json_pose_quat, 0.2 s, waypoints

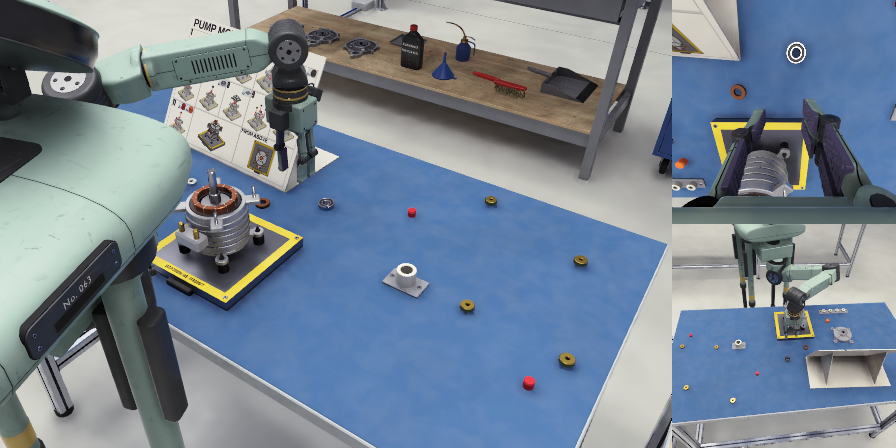R 673 -107 133, 0 0 -100, -30 -96 0, 44. Base. Camera -305 -509 796, 76 25 -61, 31 -95 0
{"arm": {"position": [0.673, -0.107, 0.133], "rotation": [0.002, 0.989, -0.150, 0.000], "gripper": 0.044}, "base": [0.000, 0.000, 0.000]}

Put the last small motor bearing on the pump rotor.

{"arm": {"position": [0.709, -0.130, 0.098], "rotation": [0.000, 0.989, -0.150, 0.004], "gripper": 0.047}}
